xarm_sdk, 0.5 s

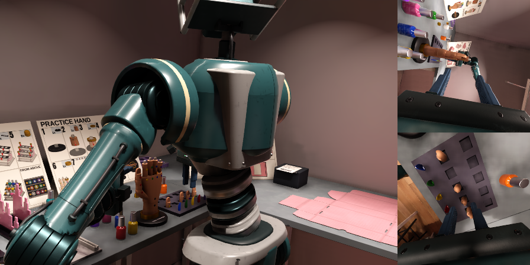R 374 -346 72, 0 0 -100, 98 -19 0, 31. L 291 43 183, 38 -93 0, 0 0 100, 56. Base. Camera -479 772 527, 58 -79 -18, -79 -60 7
right.set_servo_cartesian([374.2, -346.4, 72.0, 179.9, -0.3, 79.3])
right.set_gripper_position(243)
left.set_servo_cartesian([290.8, 43.3, 182.8, 90.1, 0.0, 22.2])
left.set_gripper_position(433)
base.move(0.0, 0.0, 0.0)

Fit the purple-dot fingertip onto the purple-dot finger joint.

right.set_servo_cartesian([374.1, -346.6, 67.6, 179.9, -0.3, 79.2])
right.set_gripper_position(219)
left.set_servo_cartesian([290.6, 43.2, 182.8, 90.1, 0.0, 22.2])
